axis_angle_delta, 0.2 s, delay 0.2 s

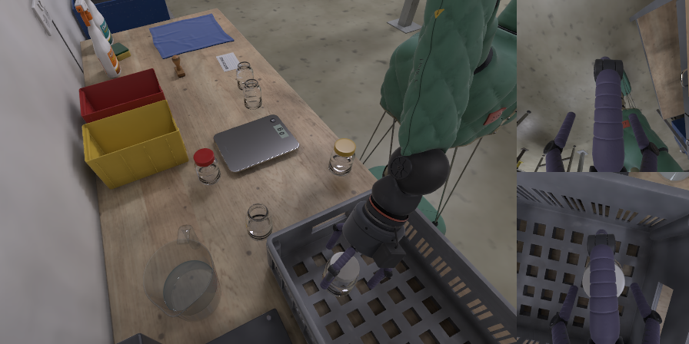R 368 -706 977, 12 -44 -89, -72 -66 23, 102. L 555 -106 1168, 0 0 -100, 0 -100 0, 102. Camera 489 -896 1520, -59 22 -78, 42 91 -6

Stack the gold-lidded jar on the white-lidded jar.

right position: -3.1 2.3 8.4; rotation: 0.99 0.13 -0.02 3.4
left position: 0.0 0.0 0.0; rotation: -0.72 -0.69 0.03 0.1
